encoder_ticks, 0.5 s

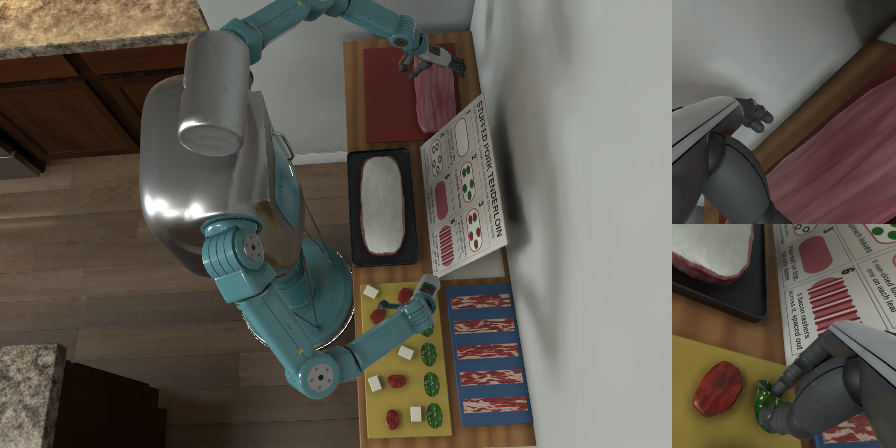R joints 29 50 -51 88 76 -42 -38, 431 -251 883, 0 0 -100, 57 82 0, 6, tips 15 29 125, 16 57 126, 6 43 74. L joints 78 48 -116 59 93 -17 12, 578 408 931, 0 0 -100, -99 10 0, 96, tips 15 32 111, 21 -125 112, 4 -125 113. Torso joints 452. Base. Camera 288 -636 2367, -4 39 -92, 99 -11 -9
2375,2614,1464,3049,2917,1569,1617,6,15,29,125,16,57,126,6,43,74,2937,2589,725,2720,3105,1853,2182,96,15,32,111,21,-125,112,4,-125,113,452,0,0,2048

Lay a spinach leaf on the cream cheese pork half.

2376,2625,1467,3070,2915,1563,1629,1,15,30,125,17,47,124,6,44,74,2938,2590,724,2722,3104,1854,2184,96,14,32,110,21,-125,112,4,-125,113,452,0,0,2048
